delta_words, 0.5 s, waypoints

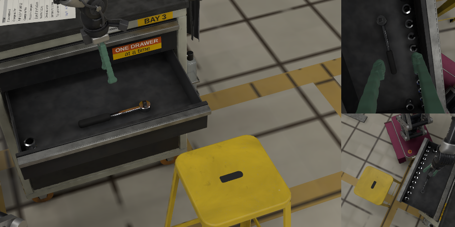R -210 1133 1252, 9 100 4, 35 0 -94, 50. Camera 1974, -2 73 69, 100 2 0

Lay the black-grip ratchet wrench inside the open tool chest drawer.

R right 2 up 16 near 8 tipaway 0
